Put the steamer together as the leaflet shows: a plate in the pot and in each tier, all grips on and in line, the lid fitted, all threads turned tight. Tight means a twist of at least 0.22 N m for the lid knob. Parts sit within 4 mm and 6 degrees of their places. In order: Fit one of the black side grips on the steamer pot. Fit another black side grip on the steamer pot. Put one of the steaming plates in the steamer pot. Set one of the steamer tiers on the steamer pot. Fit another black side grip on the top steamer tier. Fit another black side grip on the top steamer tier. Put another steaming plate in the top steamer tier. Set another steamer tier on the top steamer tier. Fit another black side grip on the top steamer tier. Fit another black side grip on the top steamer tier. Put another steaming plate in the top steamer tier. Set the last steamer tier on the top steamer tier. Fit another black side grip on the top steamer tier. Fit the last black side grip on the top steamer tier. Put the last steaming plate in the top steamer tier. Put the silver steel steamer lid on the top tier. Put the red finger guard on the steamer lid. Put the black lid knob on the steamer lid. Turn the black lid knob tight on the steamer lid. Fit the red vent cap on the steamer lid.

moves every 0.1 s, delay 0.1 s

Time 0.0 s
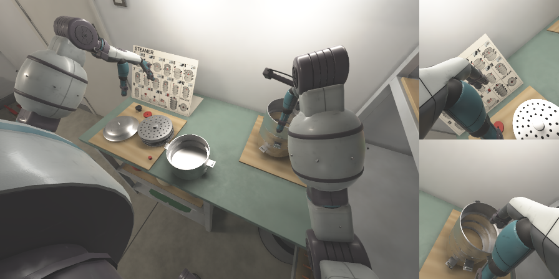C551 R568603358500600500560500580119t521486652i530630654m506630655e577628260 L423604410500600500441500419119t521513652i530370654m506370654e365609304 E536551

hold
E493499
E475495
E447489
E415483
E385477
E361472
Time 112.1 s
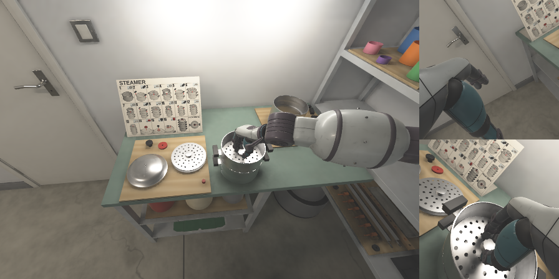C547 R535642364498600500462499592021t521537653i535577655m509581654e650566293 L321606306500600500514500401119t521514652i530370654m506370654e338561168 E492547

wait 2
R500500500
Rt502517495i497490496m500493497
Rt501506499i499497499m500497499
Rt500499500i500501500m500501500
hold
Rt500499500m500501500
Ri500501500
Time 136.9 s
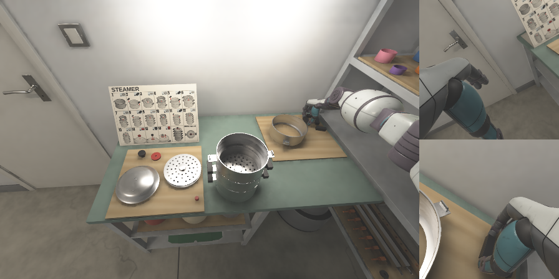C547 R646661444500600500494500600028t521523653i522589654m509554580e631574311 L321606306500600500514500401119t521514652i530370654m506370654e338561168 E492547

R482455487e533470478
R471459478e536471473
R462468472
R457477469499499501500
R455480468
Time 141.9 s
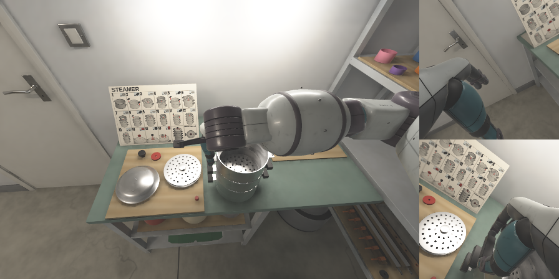C547 R500617343500600500493500600028t521523653i522589654m509555579e617565324 L321606306500600500514500401119t521514652i530370654m506370654e338561168 E492547

hold
hold
R500503500
R500505500
R500507500
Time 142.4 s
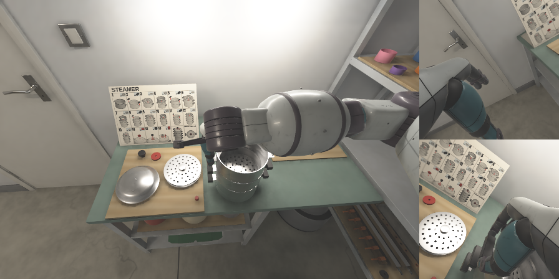C547 R500618343500600500493500600028t521523653i522589654m509555579e617565324 L321606306500600500514500401119t521514652i530370654m506370654e338561168 E492547

R500506500
hold
hold
hold
R500503500
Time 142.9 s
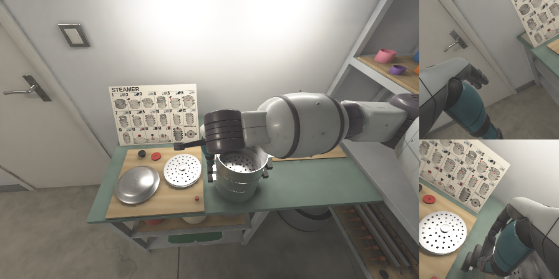C547 R500619343500600500493500600028t521523653i522589654m509555579e617566324 L321606306500600500514500401119t521514652i530370654m506370654e338561168 E492547

R500501500t502519497i502482497
Rt501506499i501494499
Rt500499500i500500499
Ri500501500
Rt500499500
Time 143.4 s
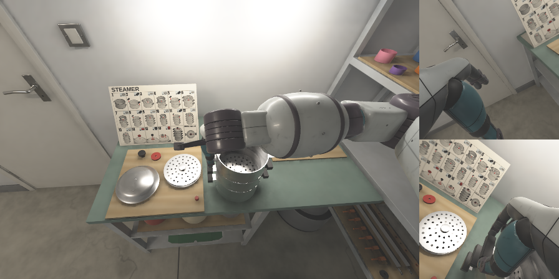C547 R500619343500600500493500600031t521522653i522591654m509555579e617566324 L321606306500600500514500401119t521514652i530370654m506370654e338561168 E492547

hold
Rt500497500i500502500
Rt501494500i500507500m500499504
Rt500494500i499509500m500499508
Rt500497500i500505500m500498509
Rm500500508
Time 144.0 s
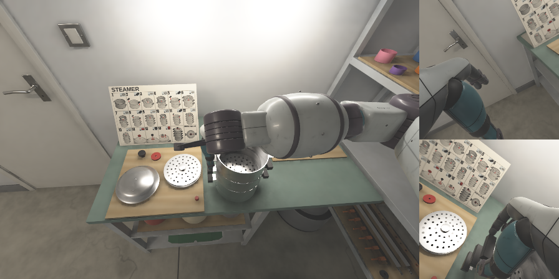C547 R500619343500600500493500600041t521515653i521600655m509554586e617566324 L321606306500600500514500401119t521514652i530370654m506370654e338561168 E492547

Rt500501500m500501506
hold
hold
R500487500m500500501
R501472501500501500500t500499500i500501500e499483504
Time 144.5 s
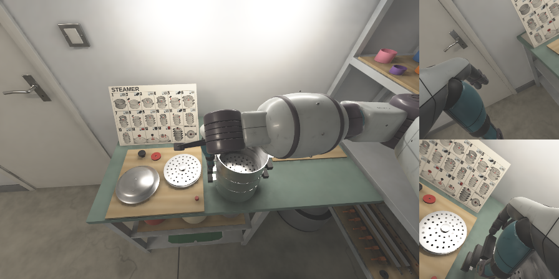C547 R500617342500600500493500600040t521516653i522600655m509554592e617565324 L321606306500600500514500401119t521514652i530370654m506370654e338561168 E492547

R502457502e500475505
R506452503500503500500e502473504
R516455510500506501500e512476497
R527464519500510503500e522481488
R538482527499513504500e532490479
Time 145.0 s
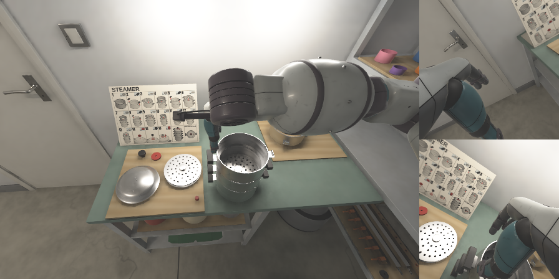C547 R508595348497600501504499600041t521515653i522600655m509554593e622554323 L321606306500600500514500401119t521514652i530370654m506370654e339561168 E492547

R545500531499514504500e535499473
R547512532500514503500e536504470
R546515532501514503500e533505470
R545517532502514504500e529505471
R545518532502514504500e527505472
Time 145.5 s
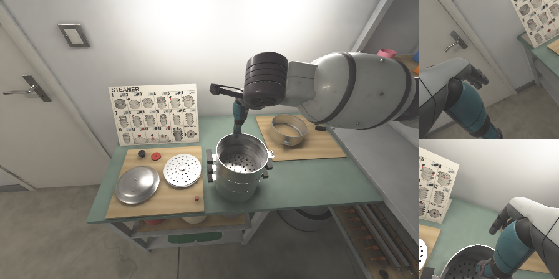C547 R529600363491600502526500597041t521515653i522600655m509554593e639555309 L321606307500600500514500401119t521514652i530370654m506370654e338561168 E492547

R545517531502513503500e523504474
R545516531502513503500e520502476
R546518531502514503500e518503478
R546518531502514504500e515503480
R545517531503514503500e513503483
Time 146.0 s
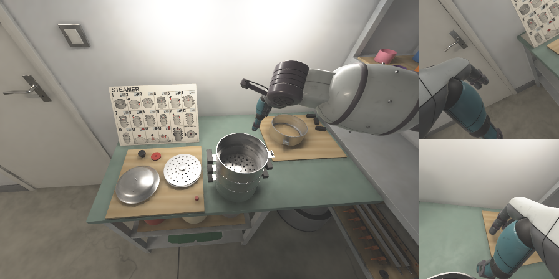C547 R552609379486599507548501588041t521515653i522600655m509554593e649556297 L321606306500600500514500401119t521514652i530370654m506370654e338561168 E492547

R545517531503514503500e510502486
R544518531503514503500e508503488
R545517531503514503500e506503490
R544517531503514502500e504505493
R544518531504514502500e503504495
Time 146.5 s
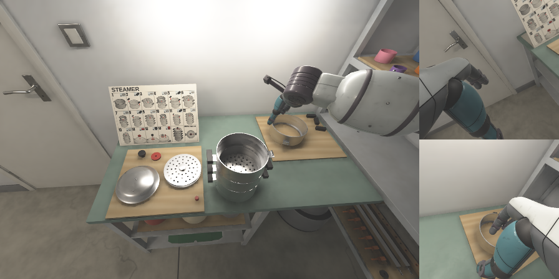C547 R575617395483597515568501573041t521515653i522600655m509554593e653557291 L321606306500600500514500401119t521514652i530370654m506370654e338561168 E492547

R544517531504514502500
R545517530504514502500
R544517530504513502500
R544518531504514502500
R544517531504514502500e495505506
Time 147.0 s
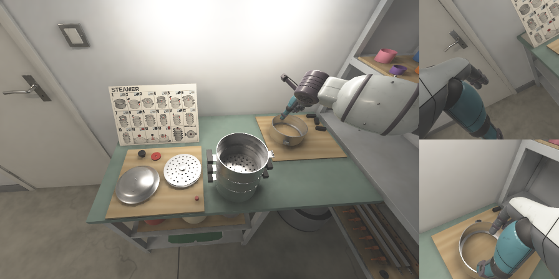C547 R599626411484596525584500555041t521515653i522600655m509554593e652561291 L321606306500600500514500401119t521514652i530370654m506370654e338561168 E492547

R543518531504514502500e493505508
R543517531504514501500e491507510
R543518531504514501500e489510513
R543518531505514501500e488510514
R542517531505514500500
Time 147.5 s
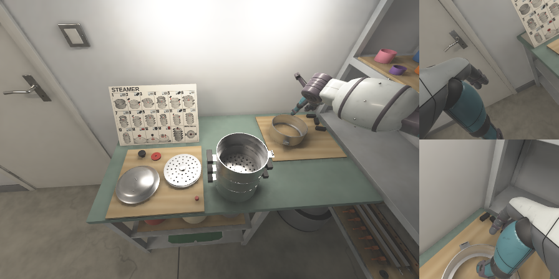C547 R622635427487593534595501533041t521515653i522600655m509554593e648564296 L321606306500600500514500401119t521514652i530370654m506370654e338561168 E492547

R543517532504514500500
R542518531504514500500
R542518531505514500500
R541518531505514499500e472511526
R540521531505514499500e466512530
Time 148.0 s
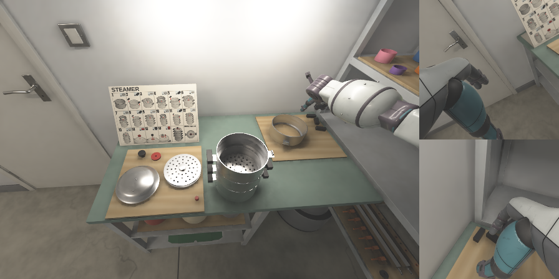C547 R647645445496590543600501506041t521515653i522600655m509554593e637571307 L321606306500600500514500401119t521514652i530370654m506370654e338561168 E492547

R537522529505513499500e460514533
R527523521504511499500
R516520514503507499500
R506513506501504498500
R501505502
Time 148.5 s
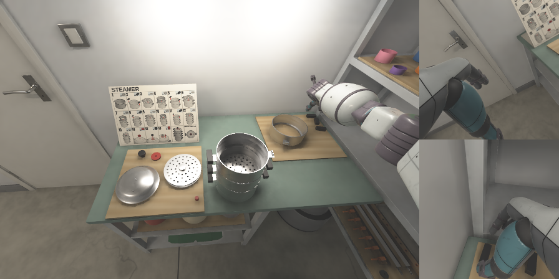C547 R658654453502589546600501493041t521515653i522600655m509554593e621577318 L321606306500600500514500401119t521514652i530370654m506370654e338561168 E492547

hold
hold
hold
hold
hold
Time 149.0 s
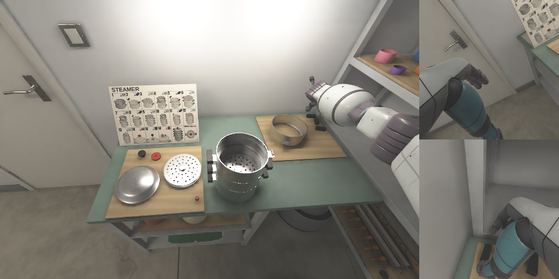C547 R658654453504588546600500493041t521515653i522600655m509554593e620577319 L321606306500600500514500401119t521514652i530370654m506370654e338561168 E492547

R498500501
hold
R499500500
hold
hold
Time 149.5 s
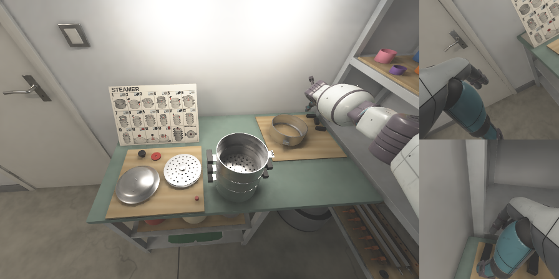C547 R658654453504588546600500493041t521515653i522600655m509554593e620577319 L321606306500600500514500401119t521514652i530370654m506370654e338561168 E492547

R501508502
R502516503501499501500
R501521503
R502519502500500500500
R499517501
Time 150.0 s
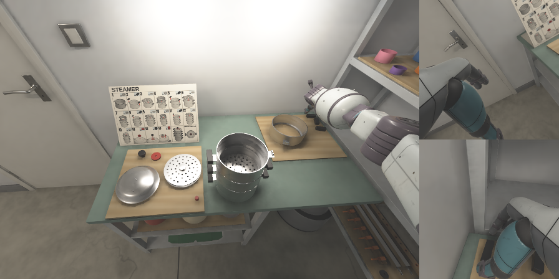C547 R658661454502588547600501494041t521515653i522600655m509554593e615580321 L321606306500600500514500401119t521514652i530370654m506370654e338561168 E492547

R500515500
R500509500
hold
hold
Rt500502500i500498500
Rt500505500i500495500
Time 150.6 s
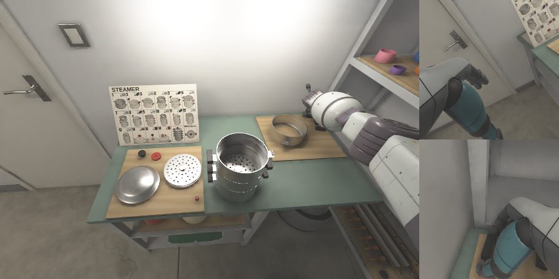C547 R658665454503588547600501493042t522515653i522600655m509554593e611582322 L321606307500600500514500401119t521514652i530370654m506370654e338561168 E492547

hold
Rt499505500i500495500
Rt499504500i500495500
Rt499504500i499500500
Rt499504500i500501500
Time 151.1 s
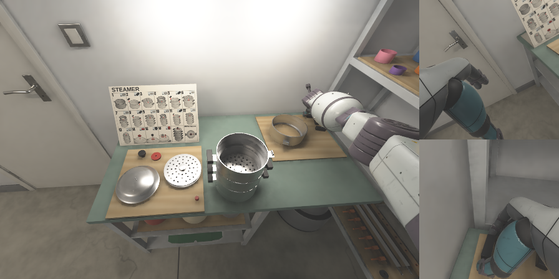C547 R658665454503588547600501493035t522519653i522595655m509554593e611582322 L321606307500600500514500401119t521514652i530370654m506370654e338561168 E492547

Rt499505500
Rt499505500
Rt499505500
Rt499505500
Rt499505500
Rt499505500
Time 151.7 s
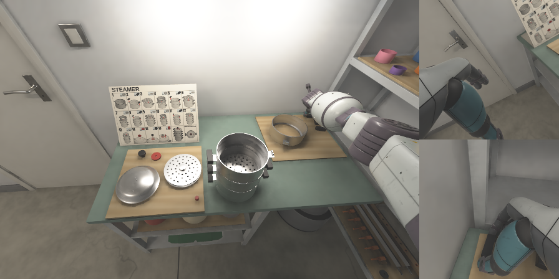C547 R658665454502588547600501493031t522524654i522597655m509554593e612582322 L321606307500600500514500401119t521514652i530370654m506370654e338561168 E492547

Rt499505500
Rt499506499
Ri500495499
Rt500513497i502485498m500500497
Rt500521495i503477496m500499496
Rt500523494i503476496m500500496
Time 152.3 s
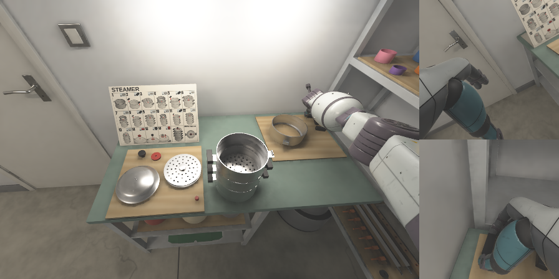C547 R658665454503588547600501493026t523528653i522595654m509554590e611582322 L321606307500600500514500401119t521514652i530370654m506370654e338561168 E492547

Rt500523494i503476495m500500496
Rm500500496
Rm500500496
Rm500500496
R500499500
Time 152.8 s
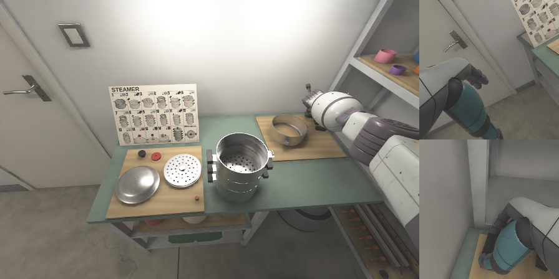C547 R658665454503588547600500493025t523529653i521595654m509554584e611582322 L321606307500600500514500401119t521514652i530370654m506370654e338561168 E492547

R500488500m500500496
R500473499
R501457495e535478486
R501451490t502522494m500501498e538475482
R501457490e531478484
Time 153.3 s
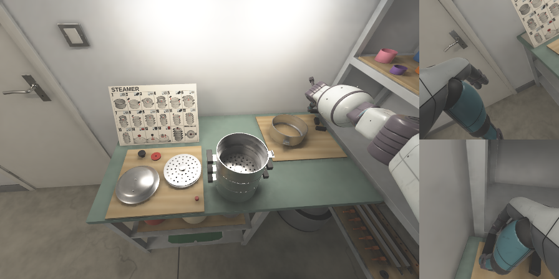C547 R658650452504588547600500493025t522529653i521595654m509555579e624575317 L321606306500600500514500401119t521514652i530370654m506370654e338561168 E492547

R500468493
R499485496
hold
hold
hold
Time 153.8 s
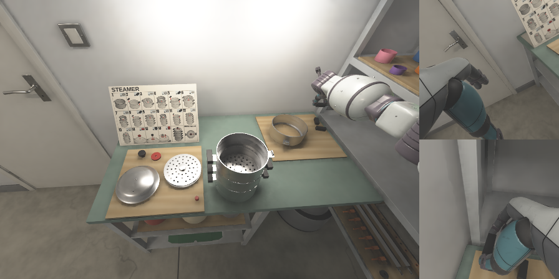C547 R658641450503588547600500493026t522529653i521595654m509555578e629571314 L321606306500600500514500401119t521514652i530370654m506370654e338561168 E492547

hold
hold
R501500500
R501500500
R501500499
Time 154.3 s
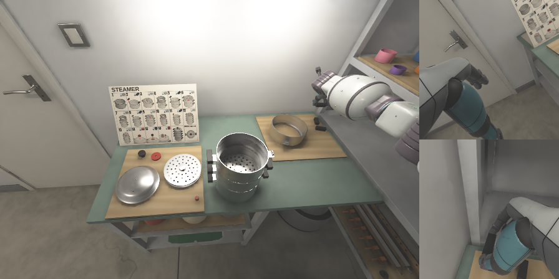C547 R659641450503588547600500493026t522529653i521595654m509555578e629571314 L321606306500600500514500401119t521514652i530370654m506370654e338561168 E492547

hold
hold
hold
B497502499
B487509497
B474518493
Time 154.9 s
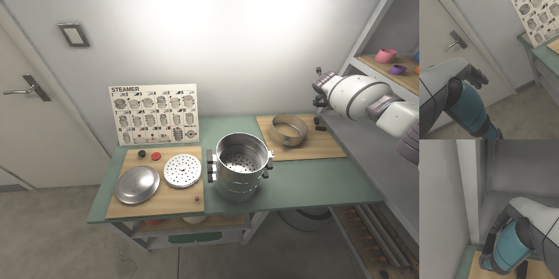C547 R659642449503589546600500493026t522529653i521595654m509555578e629571312 L321606306500600500514500401119t521514652i530370654m506370654e338561167 E492547

B464525491
B460528489
B462527490
R500501501 B470521492
B483511496
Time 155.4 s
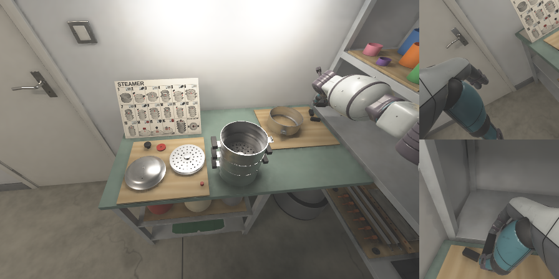C547 R659640451503588547600500493026t522529653i521595654m509555578e630571314 L321606307500600501514501401119t521514652i530370654m506370654e338561169 E492547

hold
hold
hold
hold
hold
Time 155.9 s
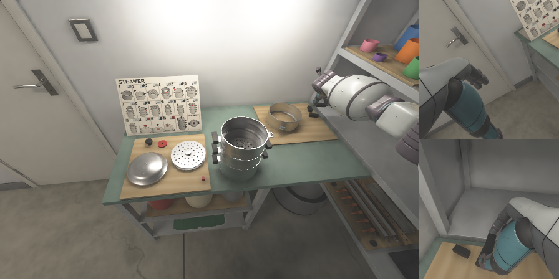C547 R659642450503588547600500493026t522529653i521595654m509555578e629571313 L321606306500600500514500401119t521514652i530370654m506370654e338561167 E492547

hold
hold
hold
hold
hold
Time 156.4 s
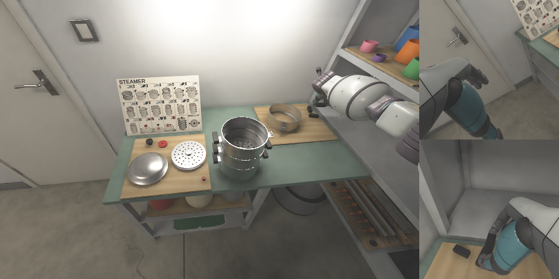C547 R659641450503588547600500493026t522529653i521595654m509555578e629571313 L321606306500600500514500401119t521514652i530370654m506370654e338561168 E492547

R490495491500495500500
R480491482500489500500
R472487473500483500500
R466485468500479501500t503523495m500501500
R462484465500477501500e540483458
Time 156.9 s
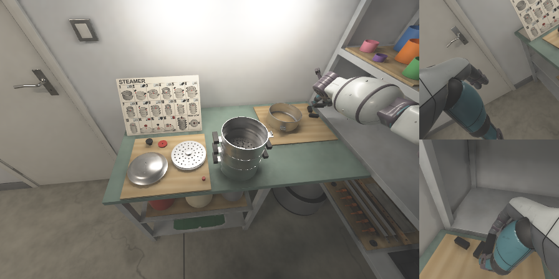C547 R648637441494588546599500514026t522529653i521595654m509555578e643568300 L321606306500600500514500401119t521514652i530370654m506370654e338561168 E492547

R461484466500477501500e534482461
R460484466500477501500e529482463
R460484466499477501500
R461484465499476501500
R461484466499476501500
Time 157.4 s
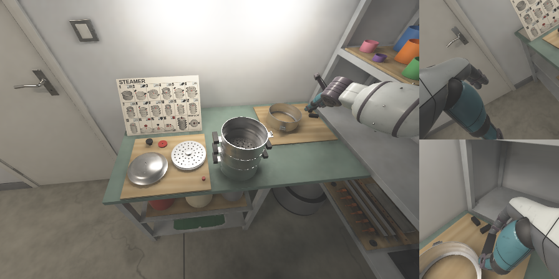C547 R629630425479589541588499547026t523529653i521595654m509556578e658560282 L321606307500600500514500401119t521514652i530370654m506370654e338561168 E492547

R461483466500476502500
R460483466500476502500
R460484466499477501500
R459484467499477501500
R459483467500476501500
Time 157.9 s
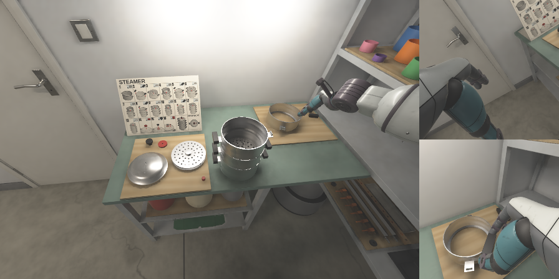C547 R606621406463589528559500580026t523528653i521595654m509556578e665553269 L321606307500600500514500401119t521514652i530370654m506370654e338561168 E492547

R460483467500476501500
R460483467500477501500
R459484467499477501500
R459484467499476501500
R459484467499476501500
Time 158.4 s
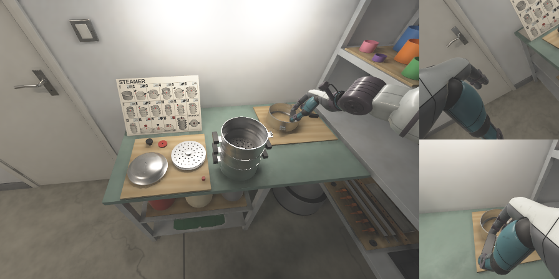C547 R587614390456589513527500596026t523528653i521595654m509556578e667549262 L321606307500600500514500401119t521514652i530370654m506370654e338561168 E492547

R460485467499477501500
R461488469500478501500
R469497476500482501500
R479506484499487501500
R490507492e500499502
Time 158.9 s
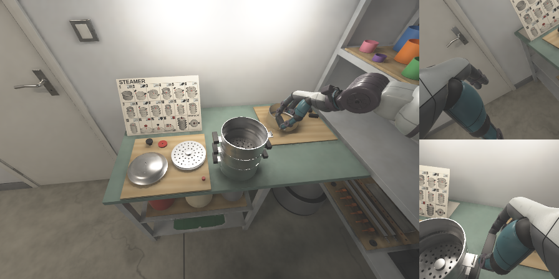C547 R569609375454589496492500600026t523528653i521595654m509556578e668549262 L321606307500600500514500401119t521514652i530370654m506370654e338561168 E492547

Re500497501
hold
R500500500500499501500
hold
hold
